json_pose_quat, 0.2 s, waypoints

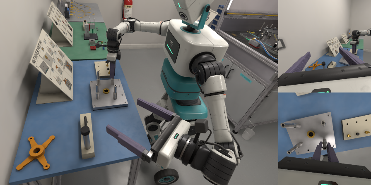R 432 -118 102, 0 -1 -100, -19 -98 1, 22. L 396 435 344, 73 -68 -7, -68 -73 2, 128. Base. Camera 446 761 709, -17 -75 -64, -99 13 11
{"right": {"position": [0.432, -0.118, 0.102], "rotation": [0.003, 0.996, -0.094, 0.000], "gripper": 0.022}, "left": {"position": [0.396, 0.435, 0.344], "rotation": [0.255, 0.684, -0.260, 0.632], "gripper": 0.128}, "base": [0.000, 0.000, 0.000]}

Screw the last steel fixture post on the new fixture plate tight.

{"right": {"position": [0.431, -0.118, 0.102], "rotation": [0.003, 0.989, 0.150, 0.001]}, "left": {"rotation": [0.254, 0.684, -0.259, 0.633]}}
